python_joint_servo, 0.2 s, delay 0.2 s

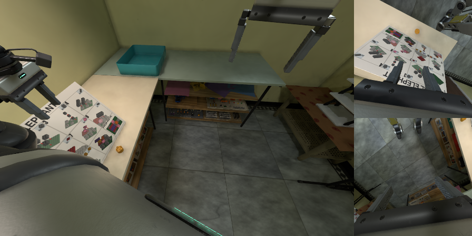R joints 104 11 -71 77 -81 114 -110, 444 -23 1219, 0 0 -100, 0 100 0, 110. L joints 50 137 -60 126 -67 74 -66, 173 490 1089, 0 1 -100, -86 -50 0, 50. Torso joints 475. Base. Head 25 50. Camera 109 33 1344, 58 27 -77, 42 -91 0
right.servo_j([1.814, 0.196, -1.232, 1.338, -1.411, 1.995, -1.924])
right.gripper.move(0.110)
left.servo_j([0.879, 2.390, -1.047, 2.201, -1.173, 1.299, -1.152])
left.gripper.move(0.050)
torso.move(0.475)
base.move(0.000, 0.000, 0.000)
head.move(0.437, 0.873)

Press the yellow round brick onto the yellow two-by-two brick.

right.servo_j([1.815, 0.195, -1.231, 1.336, -1.410, 1.996, -1.925])
left.servo_j([0.713, 2.223, -1.000, 2.367, -1.331, 1.119, -0.759])
torso.move(0.474)
